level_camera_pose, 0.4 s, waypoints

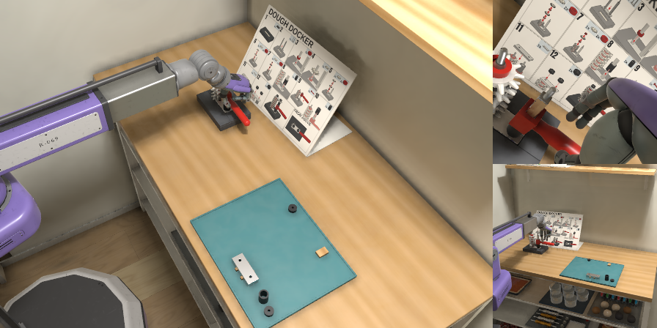R -32 1064 1113, -2 100 0, 86 2 52, 37, tips 15 22 122, 24 73 123, 6 74 123, -8 32 78, -18 33 70. Base. Camera 1172, 0 78 63, 100 0 0
R492766528498600500586502552037t500500500i500500500m500500500r500500500l500500500 B500500500

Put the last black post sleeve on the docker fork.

R493760520497600500586502550037t500499500r500500499
